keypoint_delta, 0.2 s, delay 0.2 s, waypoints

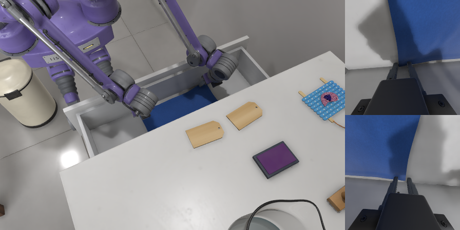R -162 903 567, -21 89 41, -90 0 -45, 25. L 106 903 707, -21 89 41, -89 0 -45, 26. Camera 1435, -3 85 52, 100 4 0

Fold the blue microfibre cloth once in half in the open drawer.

R501502502496500495506500501 L498502499510501504492501495
